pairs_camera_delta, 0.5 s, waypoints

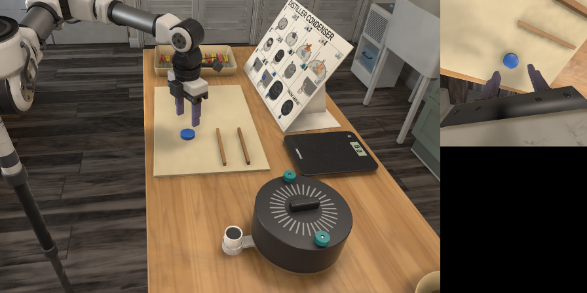R -88 -83 965, -5 78 63, 66 50 -56, 58. Base. Camera 632, 5 -77 -63

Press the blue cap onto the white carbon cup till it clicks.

position x=-3 y=+14 z=+19 rotation rx=+0.1 ry=-0.7 rz=-0.6 | base forward=+0 left=+0 turn_left=+0.0
